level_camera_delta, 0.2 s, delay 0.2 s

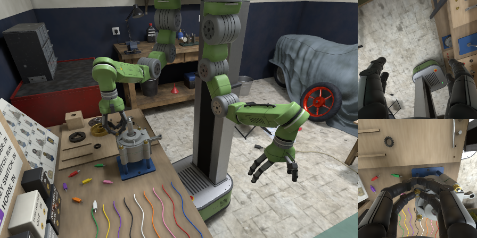R -265 483 710, 0 100 -1, 93 0 36, 0, tips 19 -6 144, 18 6 144, -18 12 146, -18 -12 147. L 340 576 535, 0 100 0, -100 0 -3, 126, tips 18 74 147, 18 -74 147, -18 -74 147, -18 74 147. Base. Camera 645, 0 52 85, 100 1 0

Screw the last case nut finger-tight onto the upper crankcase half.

R514500500501594500500t500508496i500489495m500481491r500520491 L500500501 B500500500
